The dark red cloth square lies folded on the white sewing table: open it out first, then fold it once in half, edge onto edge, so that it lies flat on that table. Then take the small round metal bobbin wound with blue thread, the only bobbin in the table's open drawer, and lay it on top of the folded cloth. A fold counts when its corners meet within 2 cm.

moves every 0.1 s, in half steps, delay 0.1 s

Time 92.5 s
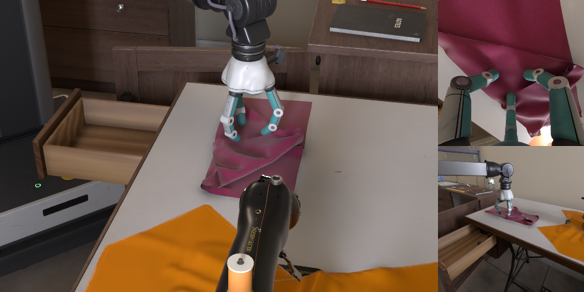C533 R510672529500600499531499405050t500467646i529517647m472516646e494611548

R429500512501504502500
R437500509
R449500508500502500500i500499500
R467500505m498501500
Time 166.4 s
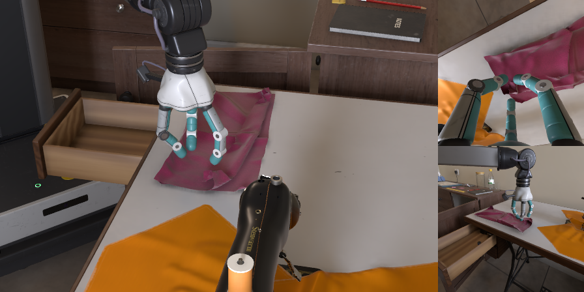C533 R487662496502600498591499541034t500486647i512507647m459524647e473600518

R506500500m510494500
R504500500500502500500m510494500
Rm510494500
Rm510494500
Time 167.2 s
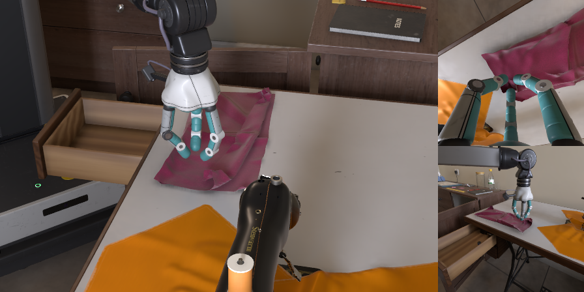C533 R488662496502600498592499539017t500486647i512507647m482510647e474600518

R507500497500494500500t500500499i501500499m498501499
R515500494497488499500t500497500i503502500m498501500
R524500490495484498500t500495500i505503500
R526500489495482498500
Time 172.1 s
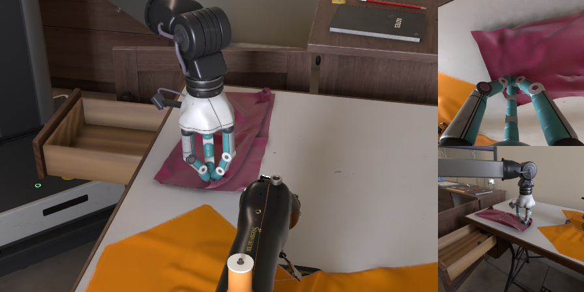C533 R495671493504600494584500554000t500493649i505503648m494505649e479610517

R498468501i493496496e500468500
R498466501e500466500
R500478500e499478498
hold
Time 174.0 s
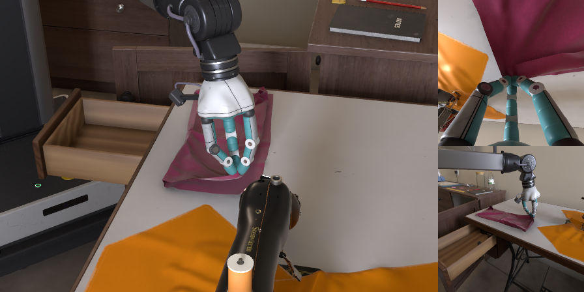C533 R506663485516596477584499554000t500493649i506504648m494506650e483603519

hold
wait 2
R500506500
R500518500e500518500
R500530500e501530502
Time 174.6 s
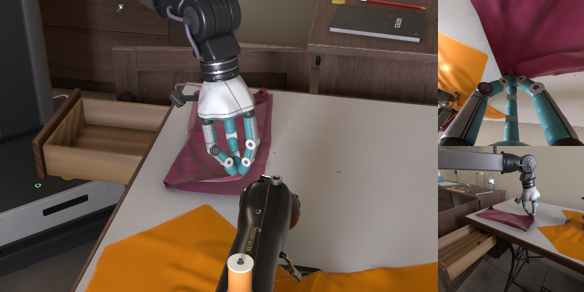C533 R506664485516596478584499554000t500493649i506504648m494506650e483605519

R500530500e501532502
R500520500e501520502
hold
hold
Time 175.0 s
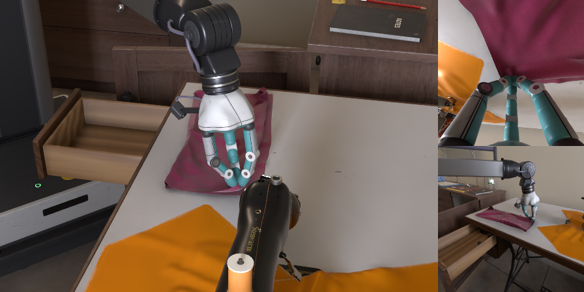C533 R506669485516596478584499554000t500493649i506504648m494506650e483610519

hold
R507496497497500497500
R514496497494500496500
R510496498495500498500
hold
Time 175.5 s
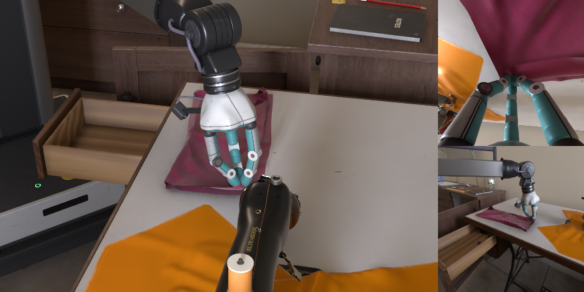C533 R508668484517595475584499554000t500493649i506504648m494506650e484609520

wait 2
Rt500507496i493496495m509493494
Rt500500497i499499497m502497496
Rt500488499i509505498m492503497
Rt500485499i513508499m487506498
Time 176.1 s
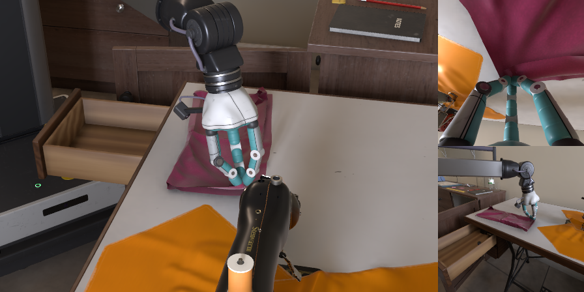C533 R508668484517595474584499554003t500490647i508504647m493505647e483609520

Rt500486499i512507500m487507499
Rt500493499m491504500
hold
hold
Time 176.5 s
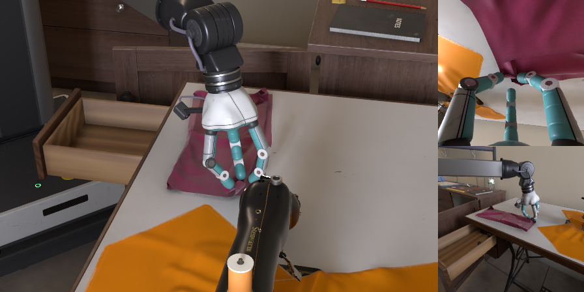C533 R508668484517595474584499554030t500477646i519511647m480511647e483609520

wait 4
R500498500
R500486500e500486500
R500470500e500470500
R500456500e498460501
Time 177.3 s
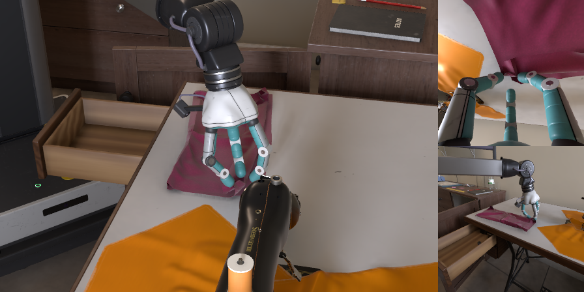C533 R508665484517595474584499554030t500477646i519511647m480511647e484606520

R500454500e498456501
R500460500e500460500
R500474500e500474500
hold
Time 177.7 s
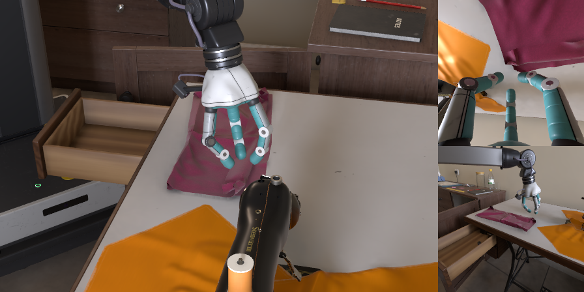C533 R508657484517595474584499554030t500477646i519511647m480511647e483599520

hold
hold
hold
R502500516503500501500
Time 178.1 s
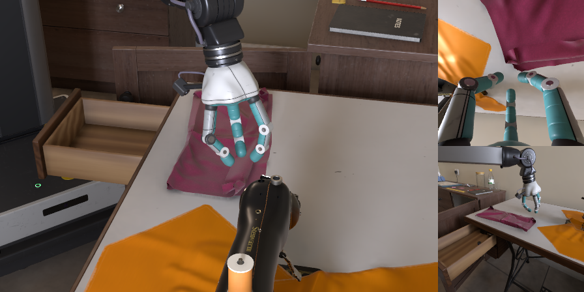C533 R508657484517595474584499554030t500477646i519511647m480511647e484598520

R504502537503500503500
R509504559506500504500
R510506576509500505500
R513508590509500507500
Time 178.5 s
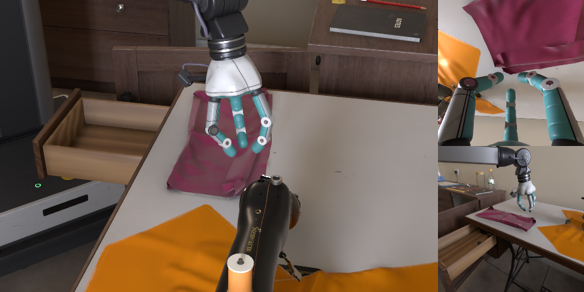C533 R509657494515596478584499554030t500477646i519511647m480511647e485598526

R515506600509500507500
R516506602511500506500
R515504604512500508500
R514504602512500508500
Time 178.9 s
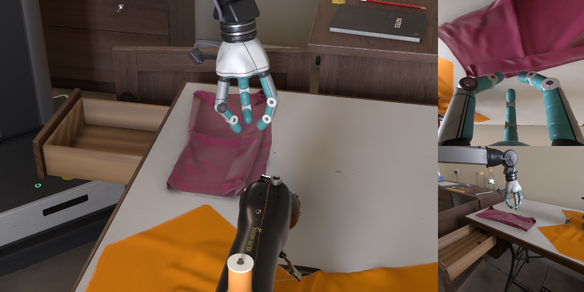C533 R512659515510598485584499554030t500477646i519511647m480511647e490598542

R516504602512500508500
R516502602512500508500
R515502600512500508500
R513502594511498506500
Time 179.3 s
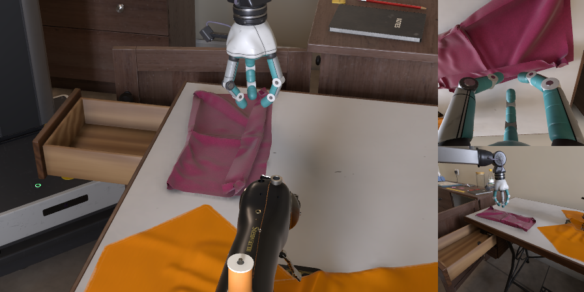C533 R516659540503600494584500554030t500477646i519511647m480511647e496598562

R512502582509500505500
R510500561508500503500
R506500541506500504500
R504500520
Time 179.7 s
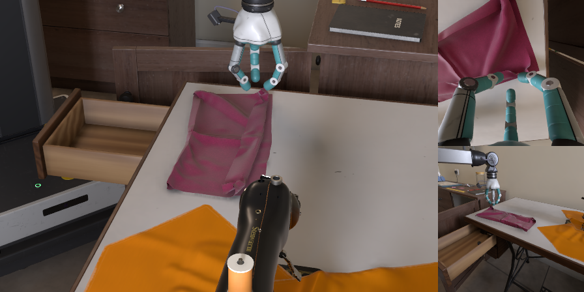C533 R517660554500600499584500554030t500477646i519511647m480511647e499598572

hold
hold
hold
R496498500500494500500t500501500i498499500m502499500
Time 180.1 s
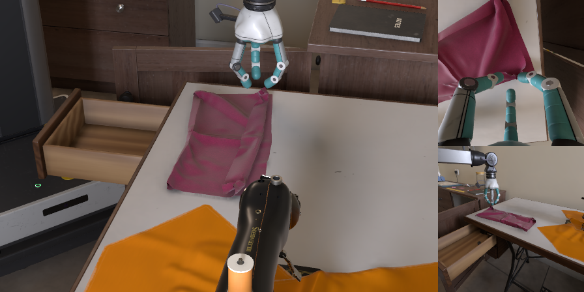C533 R518660555500600500584500554030t500477646i519511647m480511647e500598572

R494498500500486500500t500505500i496498500m504498500
R489500500501478497500i496498500m504498500
R487502501501472497500t500505500i496497500m504498500
R486500502499470498500t500505500i496497500m504498500
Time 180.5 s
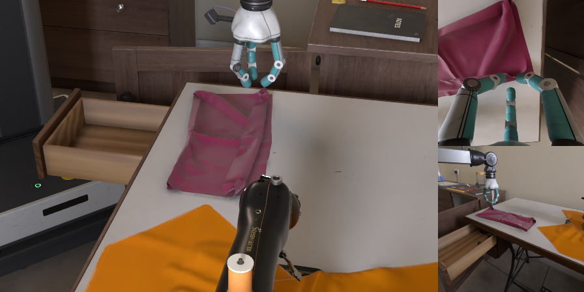C533 R515660555501600500575499567021t500482646i516509647m484509647e497598572

R487500501500468500500t500501500i499499500m501500500
R486500502500468500500t500506497i491495495m509495495
R486500502499468498500t500501500i498499500m501499500
R486500502499468498500t500502499i497499499m503498499
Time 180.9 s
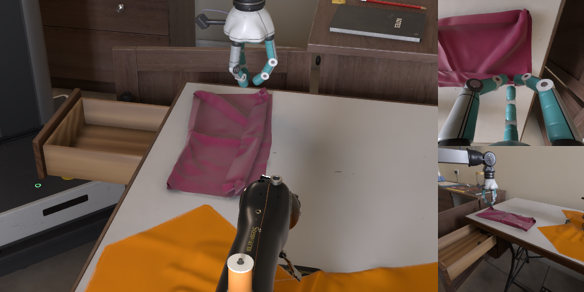C533 R513660556502600500557499582008t500487645i510505644m489506644e494598573

R485500500499468498500t500507497i491495495m509495495
R486500502499468498500t500514493i482490489m518490489
R486500502499468498500i486492491m514492491
R487500501500470500500t500494503i505504504m494504504
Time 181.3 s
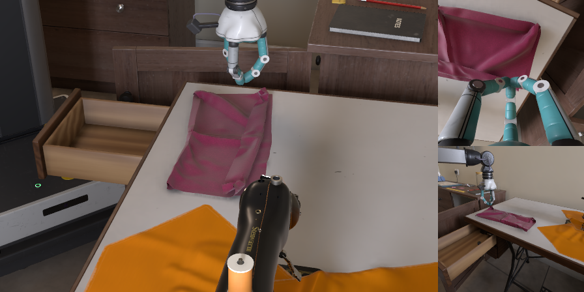C533 R510660556503600501538498593000t500492643i505502643m494503642e491598573

R487500501500472500500i507505504
R489500500499478498500t500495503
R493500499499484498500
R497500499m499501501
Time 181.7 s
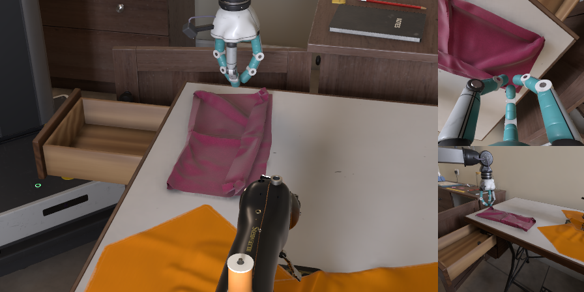C533 R507660556503600501518499598011t500486647i512507646m488507646e488598573

hold
hold
R501504502
R501518502e500518500
R500534500e500534500
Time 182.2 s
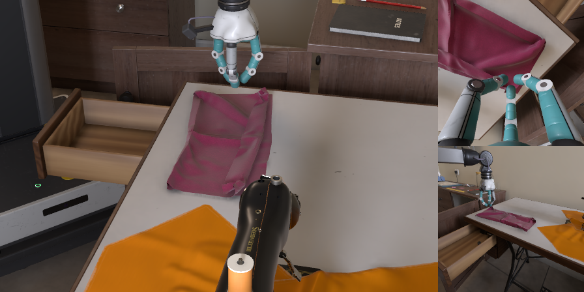C533 R507660556503600501518499598012t500486647i512507646m488507647e488600573

R500544500e499542498
R500544500e499544498
R500534500e499534498
R500516500500498500500
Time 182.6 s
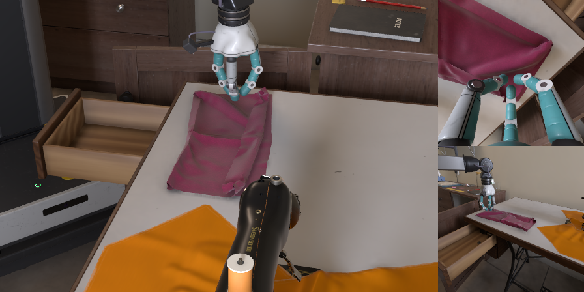C533 R507668556503600501518499598012t500486647i512507646m488507647e488607573

hold
hold
hold
hold
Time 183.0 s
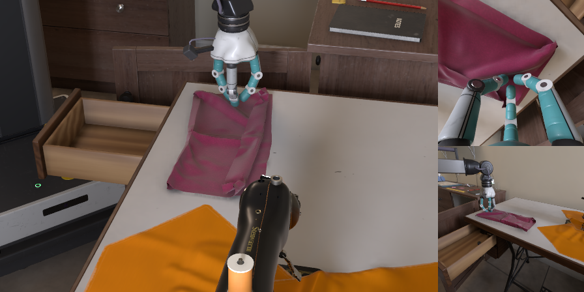C533 R507670556503600501517499599012t500486647i512507646m488507647e488609573

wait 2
R500504500
R500506500
R500508500
R500508500
R500508500
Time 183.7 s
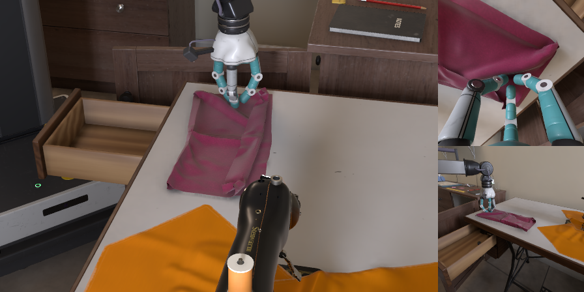C533 R507672556503600501517499599012t500486647i512507646m488507647e488610573

R500508500
R500500500e500498500
Ri501500501
Rt500498501
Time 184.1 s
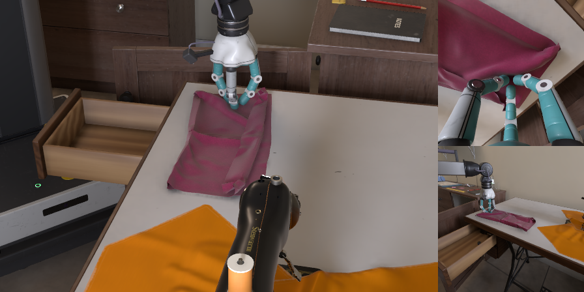C533 R507672556503600501517499599011t500487646i511507646m488507646e488611573

Rt500498501i501500501
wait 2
Rm493504499
Rm491505500
Rm484509505
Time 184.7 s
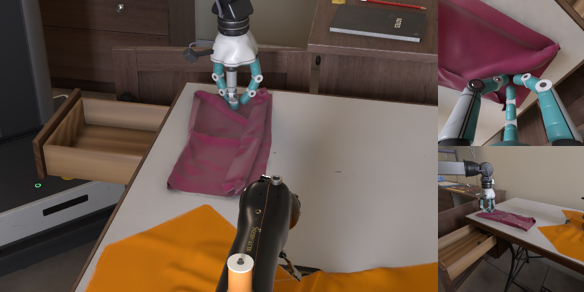C533 R507672556503600501517499599014t500487646i511507646m485509646e488611573

Rm484509504
Rm484509503
Rm483510503
Rm483510502
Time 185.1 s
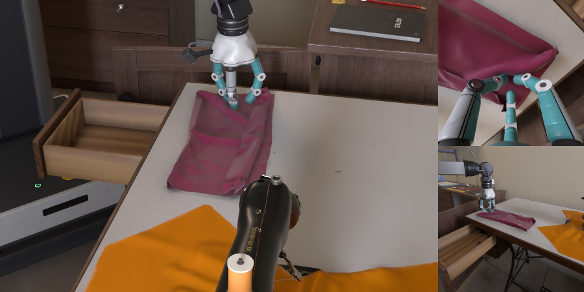C533 R507672556504600501517498599023t500486647i512507647m473515649e488611573

Rm483510502
Rm483510501
Rm483510500
Rm483510499
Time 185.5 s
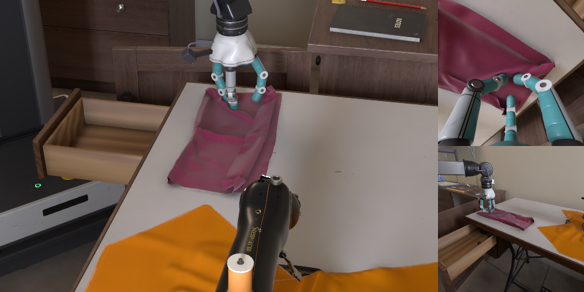C533 R507672556504600501517498599033t500486647i512507647m460523650e487611573

Rm483510498
Rm486508499
Rm490506499
Rm493504500
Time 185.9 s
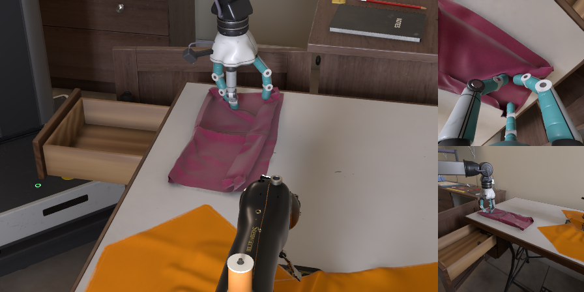C533 R507672556504600501517498599047t500486647i511507646m441534649e488611573

Rm493504499
Rm494504499
Rm494504499
Rm494503499
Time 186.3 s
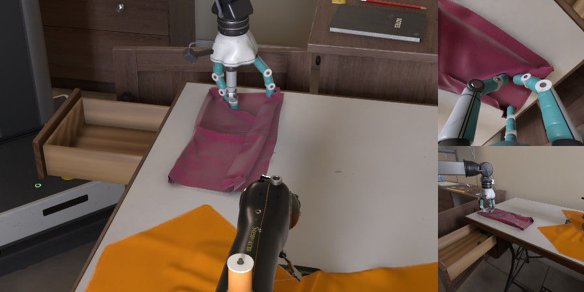C533 R507672556503600501517499599054t500486647i511507646m433539648e488611573

Rm496502499
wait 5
R502494499e500494500
R502480499e500480500
R500464500e500464500
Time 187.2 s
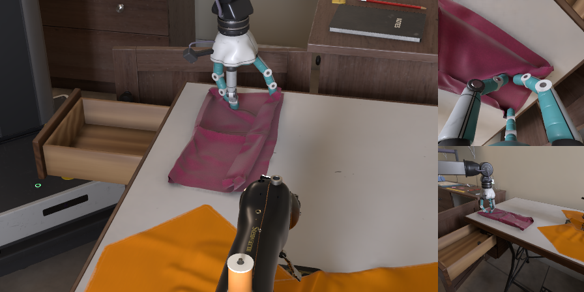C533 R507671556503600501517499599057t500485647i512507647m429541647e488609573

R498454501e498458501
R500456500e500456500
R500514500e502494499
Re500534500
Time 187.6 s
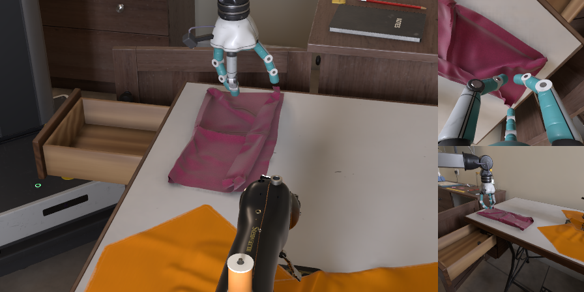C533 R507663556503600501517499599058t500485647i512507647m429541647e488602573

hold
hold
hold
hold
